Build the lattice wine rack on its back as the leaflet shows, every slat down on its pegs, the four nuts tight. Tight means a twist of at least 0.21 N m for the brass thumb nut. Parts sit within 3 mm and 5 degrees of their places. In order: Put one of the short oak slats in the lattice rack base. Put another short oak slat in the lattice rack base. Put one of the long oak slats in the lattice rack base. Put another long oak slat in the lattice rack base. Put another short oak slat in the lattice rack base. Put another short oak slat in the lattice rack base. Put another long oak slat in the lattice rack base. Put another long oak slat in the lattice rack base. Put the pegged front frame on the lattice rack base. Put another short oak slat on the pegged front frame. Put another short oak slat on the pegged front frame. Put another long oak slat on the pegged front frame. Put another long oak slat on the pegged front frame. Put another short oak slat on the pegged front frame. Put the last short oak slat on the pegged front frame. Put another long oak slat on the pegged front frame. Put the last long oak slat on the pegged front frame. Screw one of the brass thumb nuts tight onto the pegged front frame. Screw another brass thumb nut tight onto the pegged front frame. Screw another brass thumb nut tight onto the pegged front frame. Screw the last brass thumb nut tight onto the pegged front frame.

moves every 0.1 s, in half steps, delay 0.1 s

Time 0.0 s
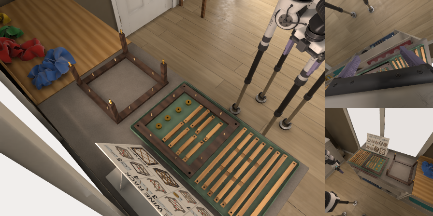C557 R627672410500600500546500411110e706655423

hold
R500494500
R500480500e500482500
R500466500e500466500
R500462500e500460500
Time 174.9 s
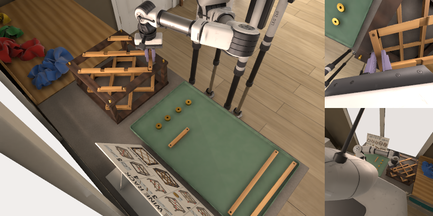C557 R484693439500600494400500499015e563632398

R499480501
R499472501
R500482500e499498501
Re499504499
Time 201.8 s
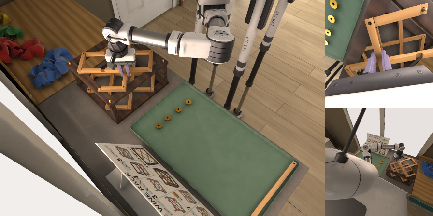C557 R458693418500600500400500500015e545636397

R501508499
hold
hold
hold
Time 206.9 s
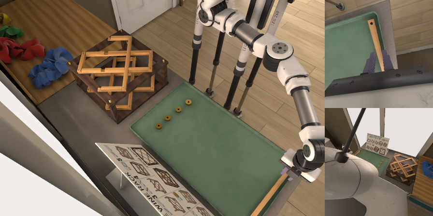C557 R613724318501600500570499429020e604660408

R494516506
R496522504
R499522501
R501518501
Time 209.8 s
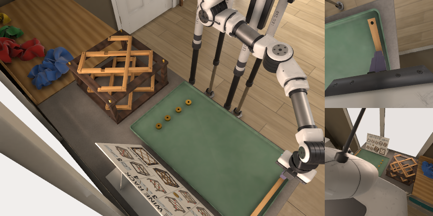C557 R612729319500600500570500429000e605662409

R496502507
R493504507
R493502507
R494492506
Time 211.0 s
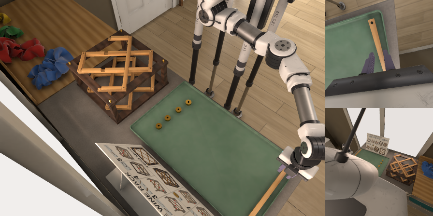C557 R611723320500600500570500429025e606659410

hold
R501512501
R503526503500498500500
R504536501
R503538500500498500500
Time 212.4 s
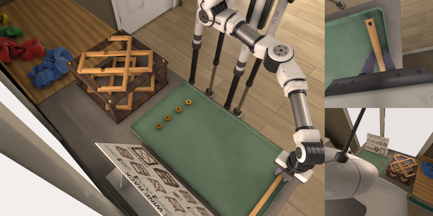C557 R611733320500600500571500430025e606663410

hold
hold
hold
R501492499
R501480499
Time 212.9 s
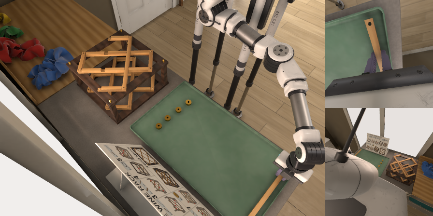C557 R611733320500600500571500430015e606663410

R501460499
R501444499
R499438499
R497444500
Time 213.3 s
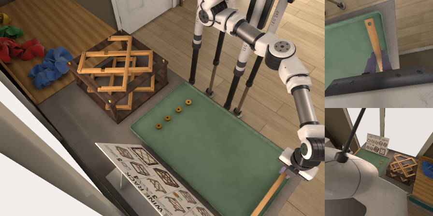C557 R612723320500600500571500430015e606659410

R499460501
R500476500
hold
hold
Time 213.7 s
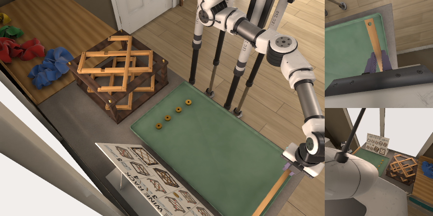C557 R611715320500600500571500430015e606655410

hold
R501462499
R497424500
R472414514497506500500
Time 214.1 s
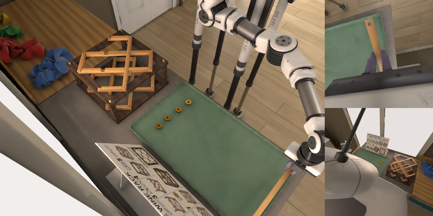C557 R612710320500600500571500430015e605653410

R445428532500514500500
R425444543500526500500
R409458547501534501500
R403468553501538501500
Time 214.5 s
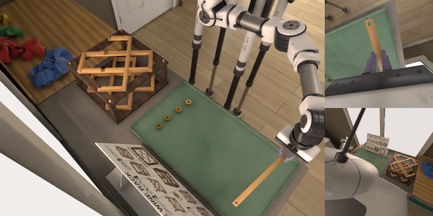C557 R599696327501600499560499420015e610643416

R401474556501540501500e518482524
R401478556501540501500
R401482553501540501500
R402484554501540501500
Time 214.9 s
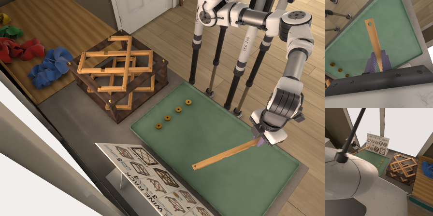C557 R578690339501600499535499406015e614638421

R403484556501540501500
R403482556500540503500
R402484554500540503500
R402486554501540501500
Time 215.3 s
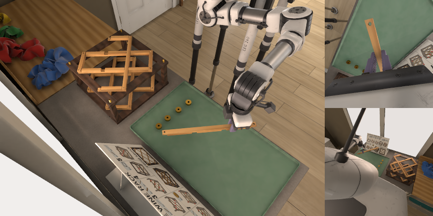C557 R557686351500600499505499400015e613634422

R401488553501540501500e476496479
R402488552500540500500e472500474
R405488552500538500500
R406488553501538501500
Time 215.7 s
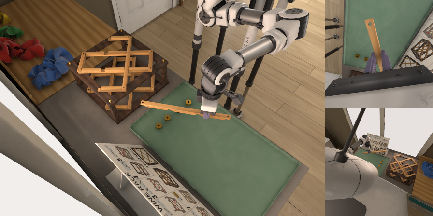C557 R535684363500600499475499403015e608633418

R405488554501540501500
R405490554500540500500
R403490553500538500500
R402492552501538501500
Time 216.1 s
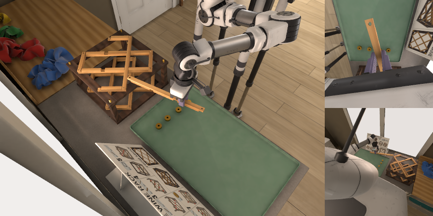C557 R515681374500600499448500415015e599631412

R401494550501538501500
R401496550501540501500
R403496550500540500500e422506467
R401498550499538501500
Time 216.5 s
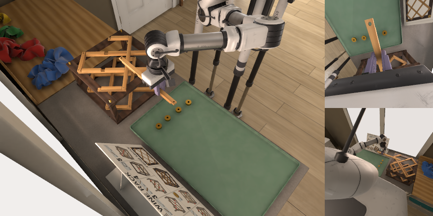C557 R493680386500600500425500434015e584629405

R399498551500538503500
R401498553501540501500
R401498553500540500500
R401500553500538500500
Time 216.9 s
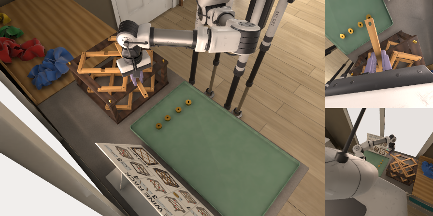C557 R472680397500600500409500459015e564630399

R399502551501538501500
R403504550500538503500
R408508552499538501500
R412512550500530500500
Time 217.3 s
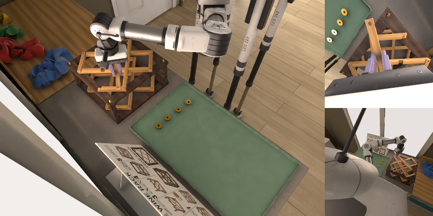C557 R450680409500600500401500487015e542631399

R419520546501518501500
R442530532500508503500e443524508
R467536518
R487524507
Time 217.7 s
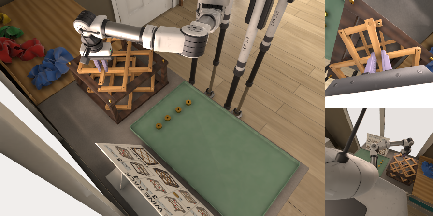C557 R435686417500600500400500500015e525634402

hold
hold
hold
R492508500
R482514501
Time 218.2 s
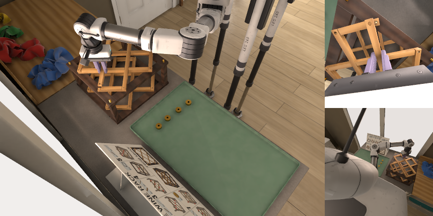C557 R434688418499600500400499499015e523636402

R486510500
R494502500
hold
hold
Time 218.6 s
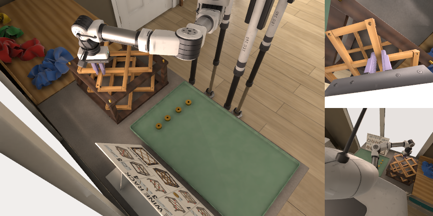C557 R432690418500600500400500499015e521637402

R500508500
R500518500
R500518497
R500514497
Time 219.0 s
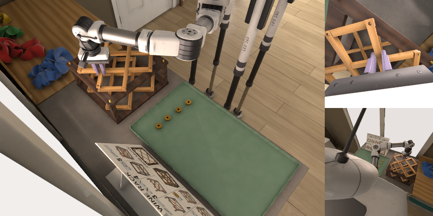C557 R432691418499600500400499499015e521638402

R501508499
R503504500
R500502503
R499502504501500499500
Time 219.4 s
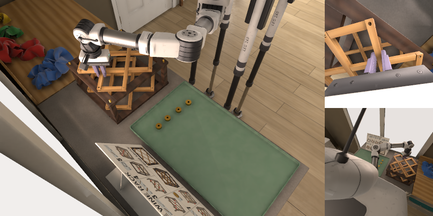C557 R432693418499600500400499499015e521639401

R497502503
R496502499
R500504497
R501508499
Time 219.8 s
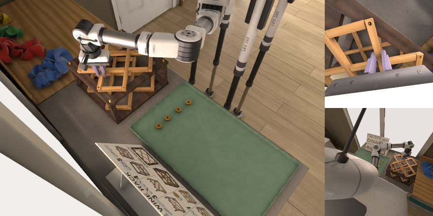C557 R431694418500600501400500500015e520639402

hold
hold
R500504500500500500515
R500504500500500500512
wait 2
